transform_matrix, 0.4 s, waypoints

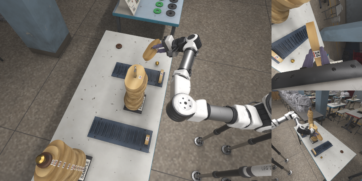R 744 -326 348, 79 -17 -59, 58 -12 81, 21. Base. Camera 697 348 1057, 11 -47 -88, -97 -25 1
matrix: 0.211 0.577 0.789 0.744 0.978 -0.119 -0.173 -0.326 -0.006 0.808 -0.589 0.348; gripper: 0.021
base: 0.000 0.000 0.000

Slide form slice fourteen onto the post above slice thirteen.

matrix: 0.170 0.138 0.976 0.776 0.985 -0.028 -0.168 -0.238 0.004 0.990 -0.141 0.446; gripper: 0.000
